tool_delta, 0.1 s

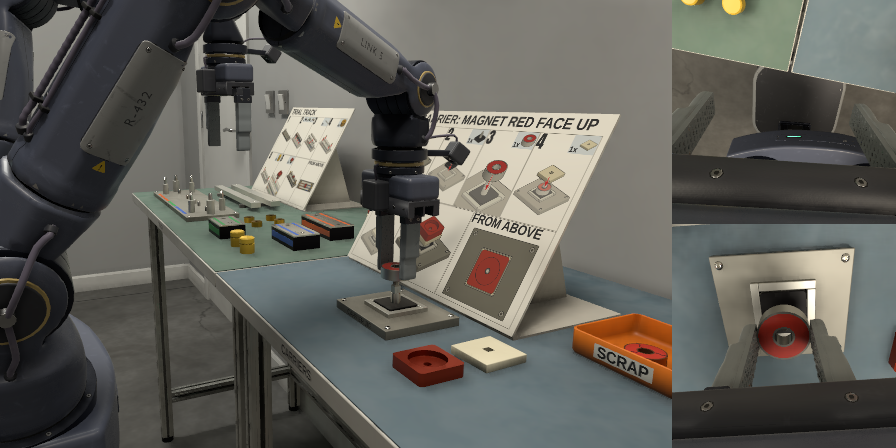R 80 205 730, 0 100 0, 48 0 -88, 41. L -178 60 963, 0 100 0, 55 0 -84, 110. Camera 275, 0 20 98, 100 -1 0

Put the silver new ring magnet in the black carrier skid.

R500500502500500500494 L500500500500500500500
